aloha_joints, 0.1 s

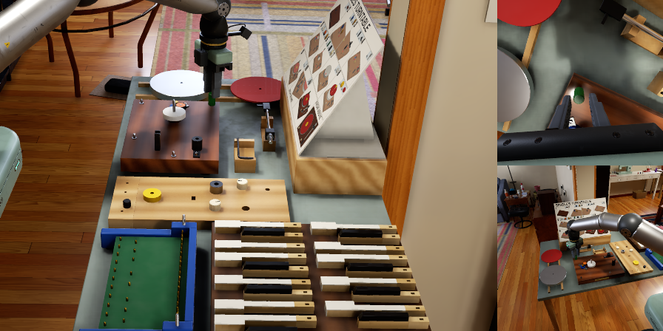R joints -50 62 -18 54 17 67 4, 550 465 851, -1 -1 -100, 51 -86 0, 28. Torso joints 485. Base. Camera 542 -1275 1673, 5 86 -51, 100 -4 5
[-0.875, 1.076, -0.315, 0.939, 0.301, 1.177, 0.068, 0.25, 0.485, 0.000, 0.000, 0.000]

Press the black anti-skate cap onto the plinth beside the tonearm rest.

[-0.884, 0.963, -0.324, 1.101, 0.295, 1.134, 0.062, 0.25, 0.485, 0.000, 0.000, 0.000]
